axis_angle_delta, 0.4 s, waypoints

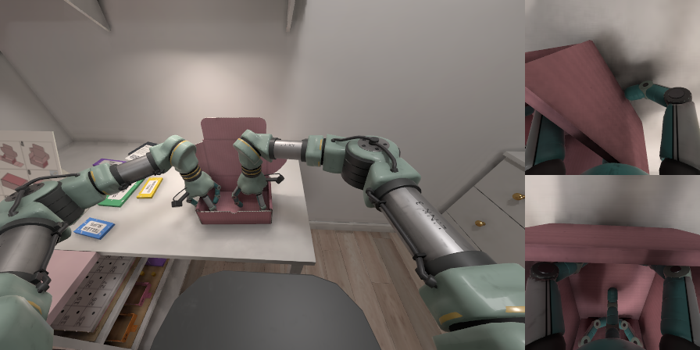R 513 56 17, -1 0 -100, -91 41 1, 72, tips 0 -44 147, 38 22 147, -38 22 147. L 507 208 7, 2 -19 -98, -6 98 -19, 28, tips 0 27 133, 17 -14 133, -11 -13 135. Base. Camera 108 4 518, 75 3 -66, 5 -100 0

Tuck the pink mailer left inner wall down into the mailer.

right position: -0.1 -0.1 -0.9; rotation: -0.60 -0.55 -0.58 0.5; gripper: 7.1; thumb: 0.0 0.0 0.0; index: 0.3 0.2 0.1; middle: 0.4 -0.2 -0.1
left position: -0.2 0.2 0.4; rotation: 0.99 0.14 0.00 6.9; gripper: 4.4; thumb: 0.0 0.0 0.0; index: 1.0 0.0 0.0; middle: -1.8 -0.3 -0.6
base: 0.0 0.0 0.0
